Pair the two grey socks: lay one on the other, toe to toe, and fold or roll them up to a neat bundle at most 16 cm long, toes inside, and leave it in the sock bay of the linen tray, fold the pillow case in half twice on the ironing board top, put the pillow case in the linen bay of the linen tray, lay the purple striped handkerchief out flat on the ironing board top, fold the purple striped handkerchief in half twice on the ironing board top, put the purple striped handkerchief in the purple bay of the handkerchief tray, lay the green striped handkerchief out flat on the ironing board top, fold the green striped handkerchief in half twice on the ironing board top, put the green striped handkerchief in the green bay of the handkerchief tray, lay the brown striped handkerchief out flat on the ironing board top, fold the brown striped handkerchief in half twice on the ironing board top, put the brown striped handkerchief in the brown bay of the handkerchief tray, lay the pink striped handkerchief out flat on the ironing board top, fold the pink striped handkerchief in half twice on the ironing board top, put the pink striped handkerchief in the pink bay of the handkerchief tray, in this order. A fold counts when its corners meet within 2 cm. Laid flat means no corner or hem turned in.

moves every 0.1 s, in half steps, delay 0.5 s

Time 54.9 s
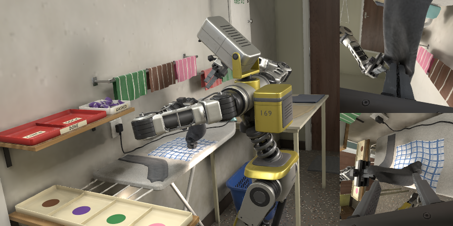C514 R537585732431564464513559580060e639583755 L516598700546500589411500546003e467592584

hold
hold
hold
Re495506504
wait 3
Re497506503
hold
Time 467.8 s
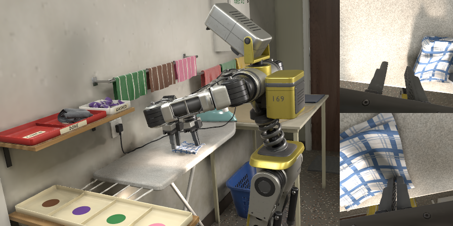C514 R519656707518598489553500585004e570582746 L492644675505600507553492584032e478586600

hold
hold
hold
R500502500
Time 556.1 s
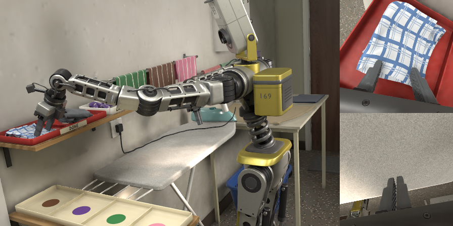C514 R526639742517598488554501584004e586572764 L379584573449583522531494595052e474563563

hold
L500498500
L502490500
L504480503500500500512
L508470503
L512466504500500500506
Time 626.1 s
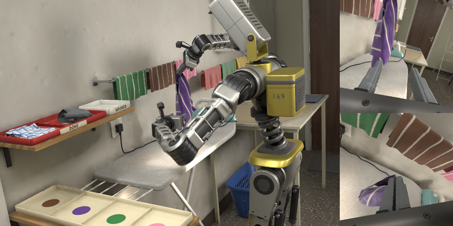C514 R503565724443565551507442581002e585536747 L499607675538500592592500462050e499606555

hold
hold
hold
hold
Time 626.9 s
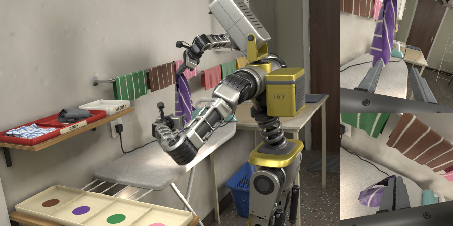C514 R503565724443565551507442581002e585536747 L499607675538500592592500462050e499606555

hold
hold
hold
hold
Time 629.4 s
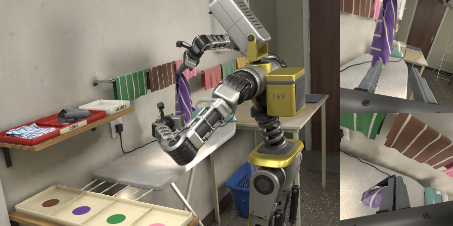C514 R503565724443563553518447583002e584537747 L499607675538500592592500462050e499606555

R503502505482526522500
R503500505482526522500
R506500506483524519500
R504502507483524519500
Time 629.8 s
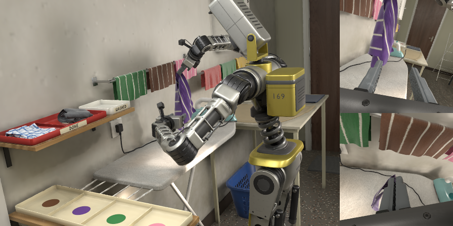C514 R504565725444562556542463583002e583538747 L499607675538500592592500462050e499606555

R504502507482526522500
R503502505482526522500e497502499
R503500505484526521500
R504500507484526521500
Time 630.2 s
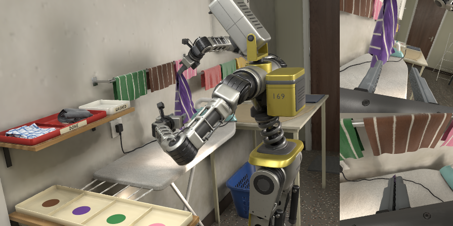C514 R505565726446561558562482577002e583540748 L499607675538500592592500462050e499606555

R504502507481524520500e500502500
R504500507481524520500e506488499
R506498506482526522500
R506500506484526521500e502496499
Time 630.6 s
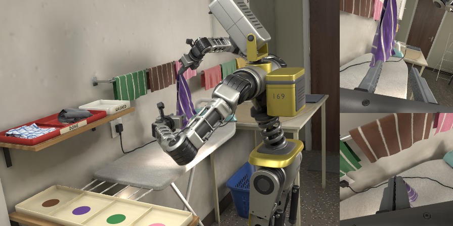C514 R506566728448560561577503564002e582541748 L499607675538500592592500462050e499606555

R504502507484526521500e505486497
R504500507482526522500
R505500504481524520500e502496499
R504502507481524520500
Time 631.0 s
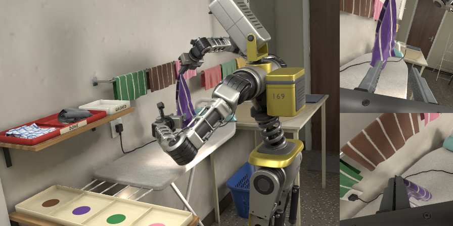C514 R507566729450560563586524546002e583540748 L499607675538500592592500462050e499606555

R504500507484526521500e505490497
R505502509484526521500e507486496
R504500507482526522500
R505502509481526520500
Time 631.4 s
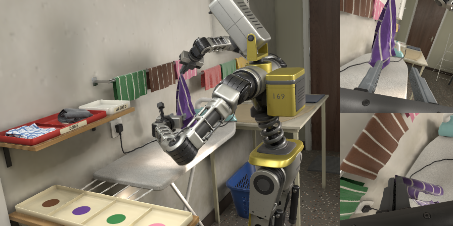C514 R508566730453561564587542524002e583539748 L499607675538500592592500462050e499606555

R505502509481524520500e504500502
R504502507484524521500e508486498
R504500507486526520500
R505500509488528519500e499484491
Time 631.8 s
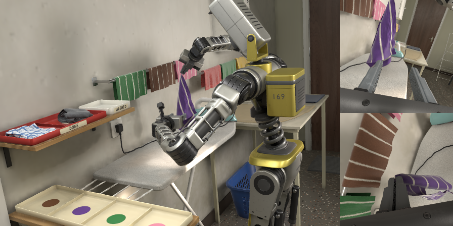C514 R509566732456561565582558501002e584538747 L499607675538500592592500462050e499607555

R506502510492532514500e496470481
R507500508497534511500e489460472
R507500508499536510500e487458469
R507500508499536510500e486458467
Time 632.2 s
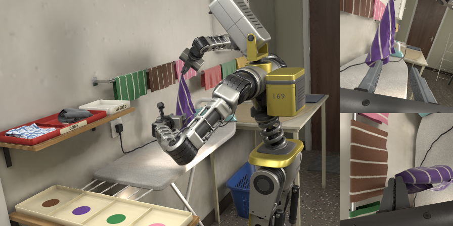C514 R510566734459563566570568478002e585537747 L499607675538500592592500462050e499606555

R508500509499534510500e486464467
R506500510499534510500e485470470
R506502510499534510500e486472467
R506502510499536510500e486472464
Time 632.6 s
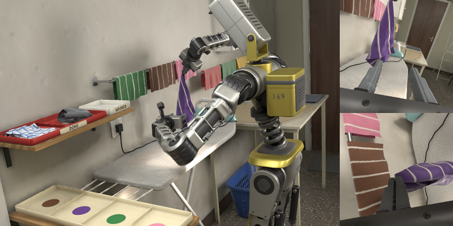C514 R511567736470562573554573459002e583529742 L499607675538500592592500462050e499606555

R508500509500536512500
R506500510500534512500e481494483
R507504512499534510500e482488476
R507502512499536510500
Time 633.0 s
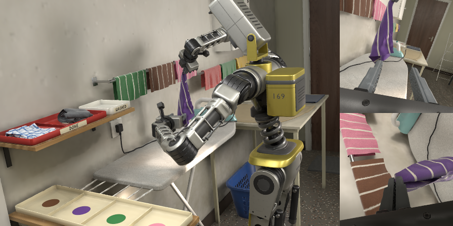C514 R512567738486561578536577447002e580522735 L499607675538500592592500462050e499607555

R508500509499536510500e482500485
R509502511497536511500
R509502511500534512500
R508502509500532512500
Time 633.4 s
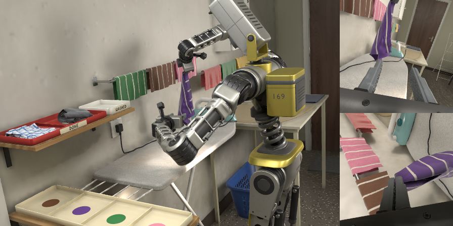C514 R514567741502561579514578439002e576519729 L499607675538500592592500462050e499606555

R507502508500526507500
R504500507500518504500
R502500503499510503500
hold
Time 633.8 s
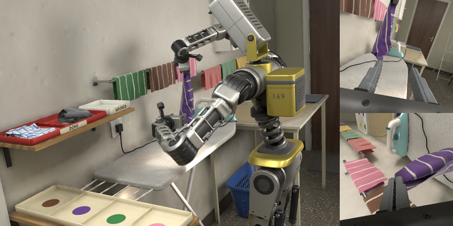C514 R516568743519563576490578438002e572520727 L499607675538500592592500462050e499606555

hold
hold
hold
hold
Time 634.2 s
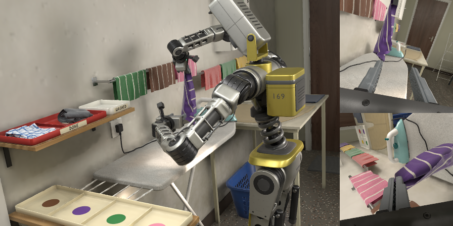C514 R517568744527564572478577440002e570521726 L499607675538500592592500462050e499606555

hold
hold
hold
hold
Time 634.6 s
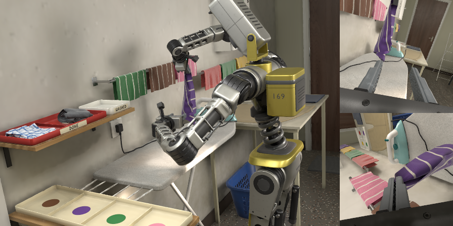C514 R517568744527564572478577440002e570521726 L499607675538500592592500462050e499606555

hold
hold
hold
hold
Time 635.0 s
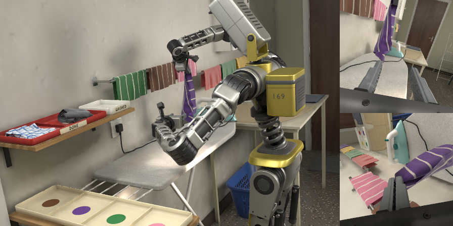C514 R517568744527564572478577440002e570521726 L499607675538500592592500462050e499606555

hold
hold
hold
hold
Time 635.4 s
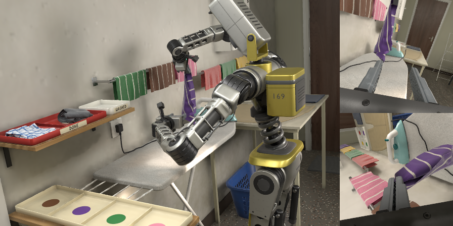C514 R517568744527564572478577440002e570521726 L499607675538500592592500462050e499606555

L508504514500494500503
L516510532501486502495
L529516546503478501500
L536516555503472501497
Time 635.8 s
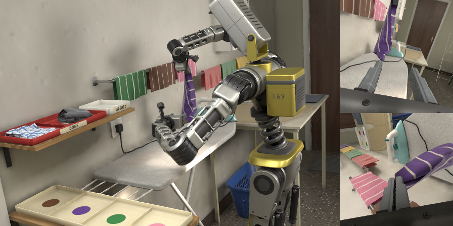C514 R517568744527564572478577440002e570521726 L499607675538500592592500462050e499606555

L537516560503468501500
L534514563504468500497
L536512562504470500500e468498569
L538512561502470499497
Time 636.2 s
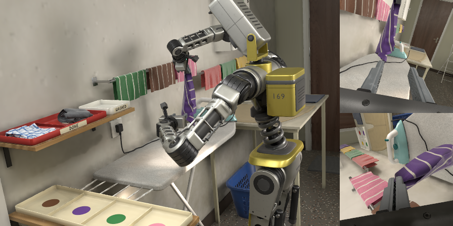C514 R517568744527564572478577440002e570521726 L503609681529499596596501471045e500610558

L535516565502470499500
L529518571503472501497
L523516579503474501500
L518512580502474499500
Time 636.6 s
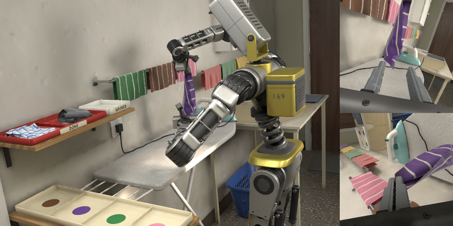C514 R517568744527564572478577440002e570521726 L511612695506496600600501494039e495612570

L512508565500480500500
L507504544500488500500
L501502522500494500500
L499500505500498500503
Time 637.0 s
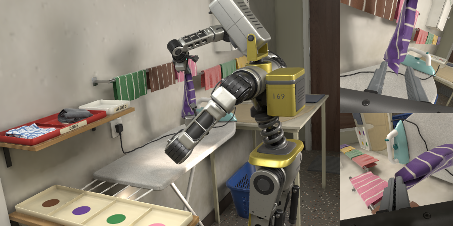C514 R517568744527564572478577440002e570521726 L518615711484493599599501516033e498619591

hold
L499500498500500500496
hold
hold
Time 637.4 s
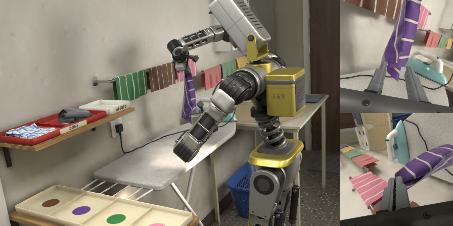C514 R517568744527564572478577440002e570521726 L520616722474493596597501526033e504623604

hold
L498498508
L497498518500500500496
L494498526
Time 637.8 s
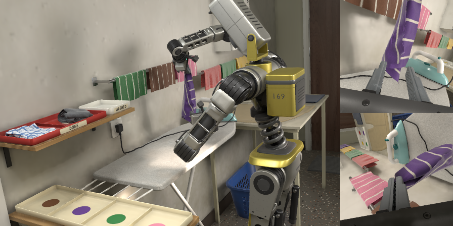C514 R517568744527564572478577440002e570521726 L520616722474493596596501526032e504623604

L493498532501500497497
L492498535
L494498534
L495498524
L495498515500498500500
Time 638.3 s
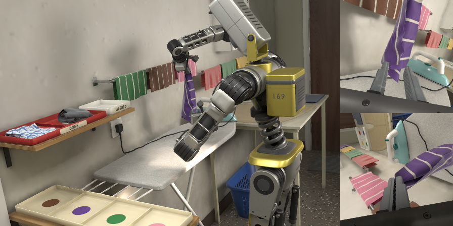C514 R517568744527564572478577440002e570521726 L519616724474493596596501526028e504622607

L498500508
L499500503500500500503
hold
L499500498500500500496
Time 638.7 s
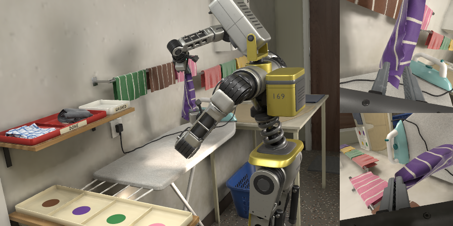C514 R517568744527564572478577440002e570521726 L517616732474493596596500526025e505621612

hold
L500500500
hold
hold
